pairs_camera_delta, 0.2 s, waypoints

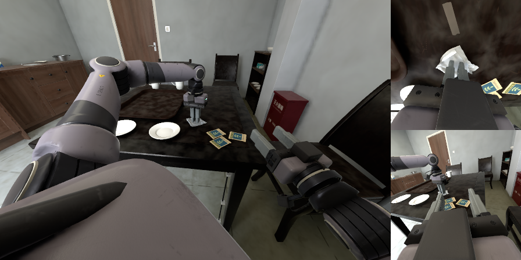R 189 11 351, -23 -60 76, 97 -13 19, 60. L 1 -51 634, 1 83 55, 93 19 -31, 12. Camera 1080, 0 -84 -55

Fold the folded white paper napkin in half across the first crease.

R: position x=+0 y=+0 z=+0 rotation rx=-0.6 ry=+0.1 rz=-0.2 | L: position x=-5 y=+21 z=-22 rotation rx=-0.1 ry=+12.3 rz=+7.8
